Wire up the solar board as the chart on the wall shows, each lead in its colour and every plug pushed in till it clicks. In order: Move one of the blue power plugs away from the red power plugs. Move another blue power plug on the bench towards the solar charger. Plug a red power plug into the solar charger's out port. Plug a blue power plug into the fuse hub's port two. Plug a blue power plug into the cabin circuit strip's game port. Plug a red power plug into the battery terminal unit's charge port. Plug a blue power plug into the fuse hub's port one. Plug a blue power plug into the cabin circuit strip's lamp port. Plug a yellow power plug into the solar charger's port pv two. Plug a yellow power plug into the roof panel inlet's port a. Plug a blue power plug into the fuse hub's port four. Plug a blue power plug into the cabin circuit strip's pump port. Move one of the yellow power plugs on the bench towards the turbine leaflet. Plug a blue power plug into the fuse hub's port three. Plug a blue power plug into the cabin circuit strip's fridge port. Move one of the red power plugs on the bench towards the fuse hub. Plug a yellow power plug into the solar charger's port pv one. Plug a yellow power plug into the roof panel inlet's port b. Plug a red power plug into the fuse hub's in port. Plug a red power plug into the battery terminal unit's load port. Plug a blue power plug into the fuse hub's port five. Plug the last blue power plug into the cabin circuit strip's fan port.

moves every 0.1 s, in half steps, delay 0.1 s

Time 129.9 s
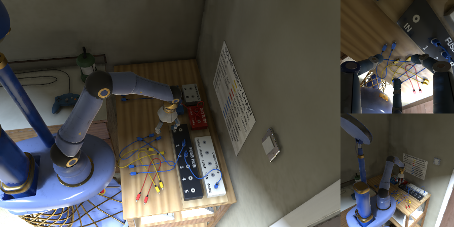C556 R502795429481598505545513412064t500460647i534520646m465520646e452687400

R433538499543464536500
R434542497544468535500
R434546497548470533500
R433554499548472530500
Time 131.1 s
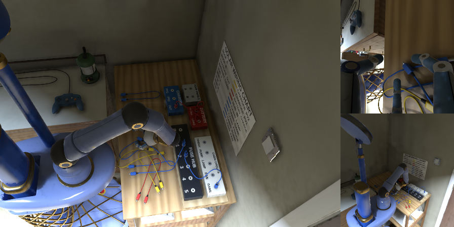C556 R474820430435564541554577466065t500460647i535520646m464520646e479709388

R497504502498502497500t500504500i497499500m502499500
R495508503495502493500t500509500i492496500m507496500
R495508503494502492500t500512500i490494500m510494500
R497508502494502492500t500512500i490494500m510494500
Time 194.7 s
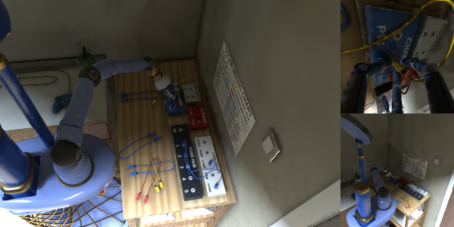C556 R517814493555583486580444480027t500479647i519511647m481510647e424735453

hold
R502498499t500504500i498499500m503498500
Rt500509500i493496500m508496500
Rt500506500i491494500m507496500
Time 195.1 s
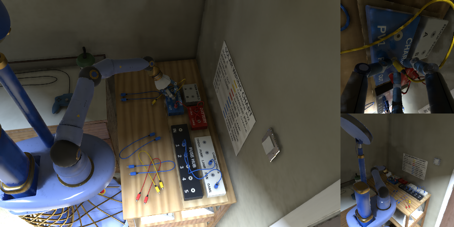C556 R518814493554583486580444480021t500483647i517510647m484509647e425735453

Rt500506500i495497500
Rt500502499i498499499m502499499
Rt500505498i494497496m507496496
Rt500508496i488494493m513493493
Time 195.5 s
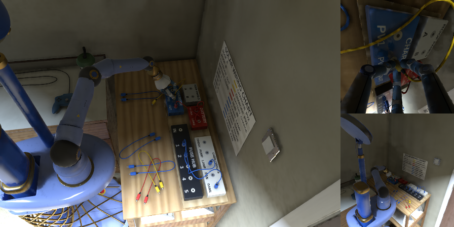C556 R518813493554583486580444480013t500488646i514507647m486507647e424735453

Rt500511494i483491490m518491490
Rt500510494i482492489m519491489
Rt500506496m518493489
hold
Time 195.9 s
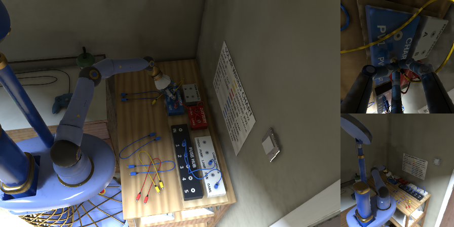C556 R518814493554583486580444480005t500494643i513504645m488504646e424735453

Rm518493489
Rt500506496i481493489m519493488
Rt500507496
Ri480493488m520493488
R500500500m520492487
Ri479493487
hold
Rm521493487
hold
R499500498504500499500
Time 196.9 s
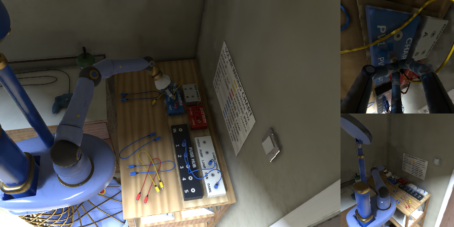C556 R518814493554583486580444480005t500494643i513504645m488504645e425735453

R499500498507500500500i478494487
R499502498506500498500
R500506500
R500508500
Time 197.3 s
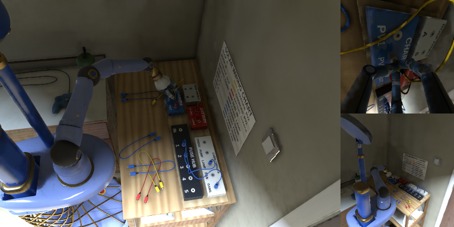C556 R517814493555583489580444478004t500494643i513504645m488504645e423734453

R502510499t500506497
R502512499
R500514500
R500514500
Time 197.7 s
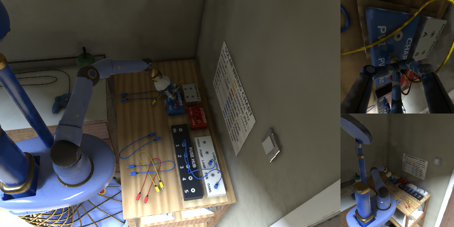C556 R517814493556582489579444478004t500495642i512505645m488505645e423734453

R502514499t500504498i479494488
R502512499
hold
hold
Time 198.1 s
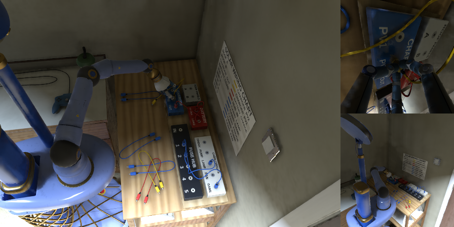C556 R517815493556582489579443478004t500495642i512505645m489505645e423735453

R501500502500500500500m521492487
hold
Ri478494487m521493487
R500502500t500504498
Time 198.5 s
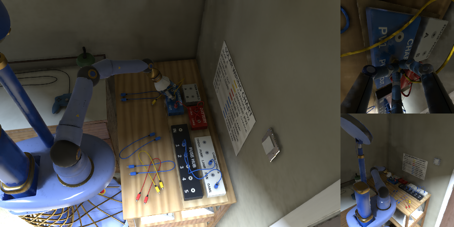C556 R517815493556582489579443478004t500495643i512505645m488504645e423735453

R500500500
Ri478495487
Rm522493487
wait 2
R500506500500498500500t500502499i488497494m512497494
R500506500500498503500t500499500i499500500m501500500
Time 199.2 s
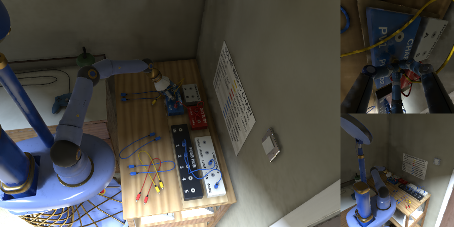C556 R517815493556582489579443478004t500495643i512505645m488505645e423734453

R499490498i501500500m499500500
R497468500500500503500t500498500i501500500m499500500
R491440501503500515500t500498500i501501499m499501499
R486424500504498529500t500494501i502502500m497502500
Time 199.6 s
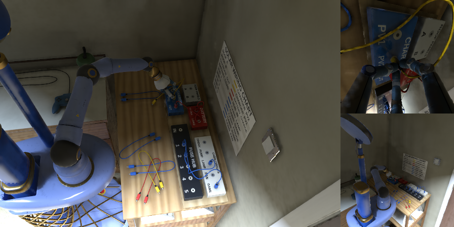C556 R516811493553584489581446478008t500494643i514505646m487505646e423732452

R484424499500486542500t500486503i508506501m492506501
R480428499497474548500t500481503i512509501m488509501
R474432499497464548500t500479502i515511500m485510500
R464444498498456543500t500480501i516510500m485510500
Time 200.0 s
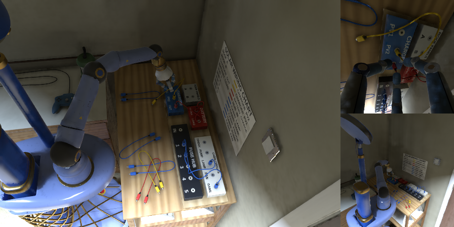C556 R511795493527596494596473491034t500477646i523512646m478512646e434719445

R452482497496450532500i510506500
R445522495493446522500
R449548494491446521500
R458558496487450526500t500499500
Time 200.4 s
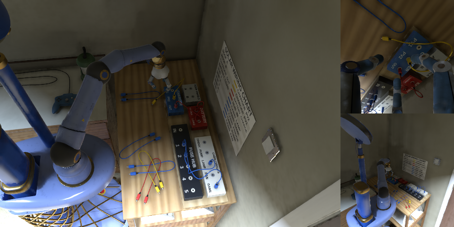C556 R500794493507600497596494529063t500460647i535520646m466520646e439714439

R468564496483452532500
R472566495484456536500
R479566495487464534500
R489564498491474529500
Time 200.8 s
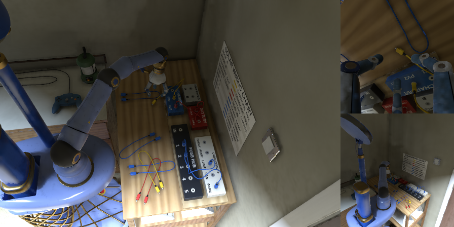C556 R492810491485597483576523561064t500460647i535520646m465520646e450731442

R493554500496486518500
R496540498499494506500
R496520498
hold
